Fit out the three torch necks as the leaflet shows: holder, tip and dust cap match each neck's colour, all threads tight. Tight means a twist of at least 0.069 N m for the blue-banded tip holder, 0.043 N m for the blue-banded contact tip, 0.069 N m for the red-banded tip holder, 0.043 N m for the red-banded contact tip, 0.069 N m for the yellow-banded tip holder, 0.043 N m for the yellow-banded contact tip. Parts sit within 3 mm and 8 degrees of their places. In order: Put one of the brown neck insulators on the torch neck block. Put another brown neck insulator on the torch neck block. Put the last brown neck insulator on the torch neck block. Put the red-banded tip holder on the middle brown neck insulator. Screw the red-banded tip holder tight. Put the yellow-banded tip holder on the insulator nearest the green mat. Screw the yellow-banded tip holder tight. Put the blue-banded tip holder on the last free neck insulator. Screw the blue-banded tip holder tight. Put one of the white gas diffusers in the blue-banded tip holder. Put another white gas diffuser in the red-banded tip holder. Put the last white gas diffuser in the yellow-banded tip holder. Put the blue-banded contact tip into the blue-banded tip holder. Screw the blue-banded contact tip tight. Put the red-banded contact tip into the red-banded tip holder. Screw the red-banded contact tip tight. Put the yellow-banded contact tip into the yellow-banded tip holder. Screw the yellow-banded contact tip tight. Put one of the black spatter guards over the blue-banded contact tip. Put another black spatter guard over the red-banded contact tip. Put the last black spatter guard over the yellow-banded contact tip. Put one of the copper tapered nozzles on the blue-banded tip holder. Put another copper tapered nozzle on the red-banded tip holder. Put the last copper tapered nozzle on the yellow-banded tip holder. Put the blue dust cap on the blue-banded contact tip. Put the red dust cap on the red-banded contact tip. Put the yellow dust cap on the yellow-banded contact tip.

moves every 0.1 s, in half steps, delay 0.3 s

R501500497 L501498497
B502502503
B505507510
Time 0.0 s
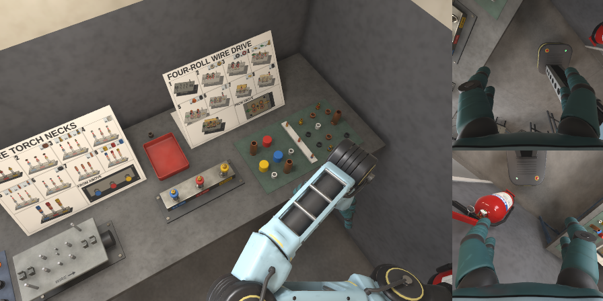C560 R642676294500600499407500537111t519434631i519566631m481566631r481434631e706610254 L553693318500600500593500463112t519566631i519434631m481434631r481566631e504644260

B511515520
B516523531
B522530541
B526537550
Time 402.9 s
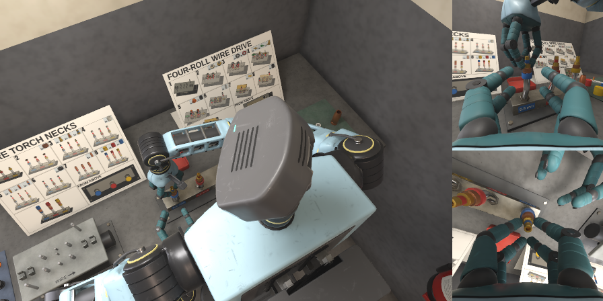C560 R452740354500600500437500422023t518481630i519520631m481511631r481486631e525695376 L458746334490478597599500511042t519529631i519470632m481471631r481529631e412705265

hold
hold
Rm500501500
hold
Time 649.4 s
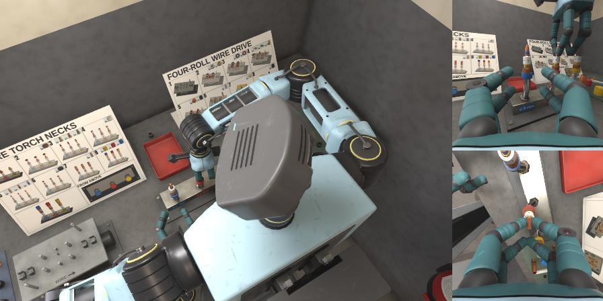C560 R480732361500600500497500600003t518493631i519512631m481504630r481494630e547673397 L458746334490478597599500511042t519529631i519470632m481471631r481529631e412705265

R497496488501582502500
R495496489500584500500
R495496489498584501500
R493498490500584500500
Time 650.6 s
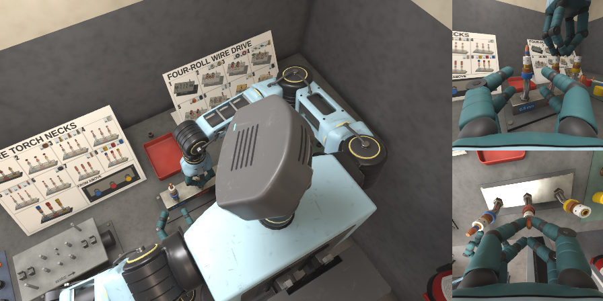C560 R476732357500600500597500525003t518493631i519512631m481504630r481494630e543677395 L458746334490478597599500511042t519529631i519470632m481471631r481529631e412705265

R490498502501584502500
R490498502500584500500
R491498504500584500500
R493498505500582500500
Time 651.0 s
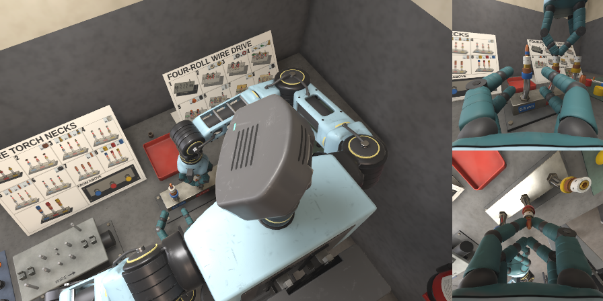C560 R474732358500600501596501474003t518493631i519512631m481504630r481494630e541678394 L458746334490478597599500511042t519529631i519470632m481471631r481529631e412705265

R494498507500582500500
R495498509500582500500
R496498511501584502500
R498498510501584502500
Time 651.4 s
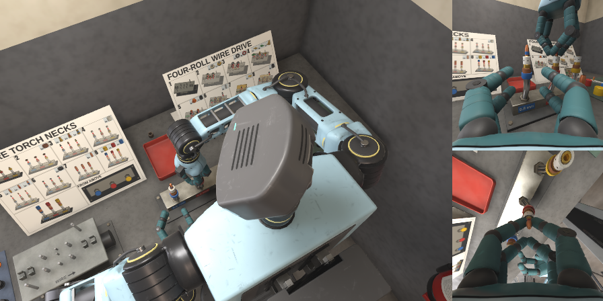C560 R472732359500600501574500433003t518493631i519512631m481504630r481494630e540680393 L458746334490478597599500511042t519529631i519470632m481471631r481529631e412705265

R500498511501584502500
R500498511500584500500
R501498513500584500500
R503498512500584500500
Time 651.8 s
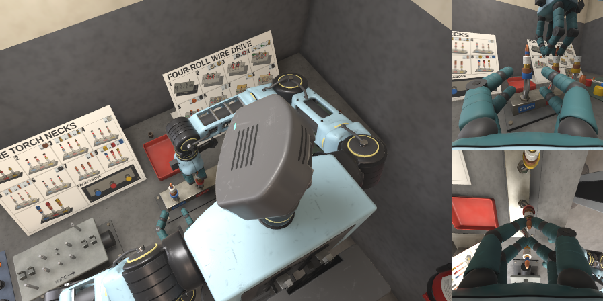C560 R471732361500600501536501407003t518493631i519512631m481504630r481494630e541681393 L458746334490478597599500511042t519529631i519470632m481471631r481529631e412705265

R506498513500584500500
R506498513500582500500
R507498512500582500500
R509498511500582500500i499478489e510518498
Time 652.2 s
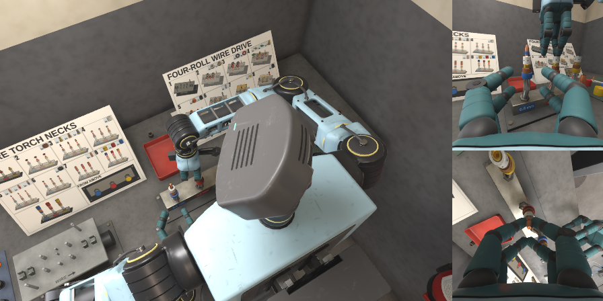C560 R471732363500600501490501400003t518493631i519512631m481504630r481494630e541683393 L458746334490478597599500511042t519529631i519470632m481471631r481529631e412705265

R509498511500584500500
R508496509500570500500
R507498506500546500500
hold
